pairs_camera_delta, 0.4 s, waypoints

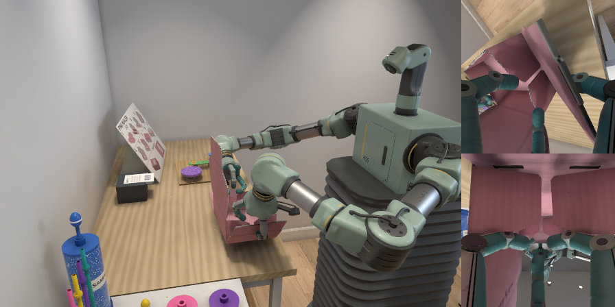R 11 135 1211, 18 70 -69, 89 -42 -19, 26, tips 0 -21 132, 18 11 133, -18 10 132. L 71 199 980, -8 66 75, 19 75 -64, 56, tips 0 37 137, 31 -18 137, -31 -17 137. Base. Camera 677, -1 -93 -38

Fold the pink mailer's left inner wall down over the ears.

R: position x=+2 y=+12 z=+4 rotation rx=-0.5 ry=+0.2 rz=-0.8 grip=+8 thumb thumb_x=+0 thumb_y=-3 thumb_z=+3 index index_x=+10 index_y=-2 index_z=+3 middle middle_x=+0 middle_y=+0 middle_z=+0 | L: position x=+1 y=-18 z=-32 rotation rx=+3.0 ry=-0.2 rz=+0.7 grip=-2 thumb thumb_x=+0 thumb_y=-2 thumb_z=-1 index index_x=+0 index_y=+0 index_z=+0 middle middle_x=+0 middle_y=+0 middle_z=+0 | base forward=+0 left=+0 turn_left=+0.0
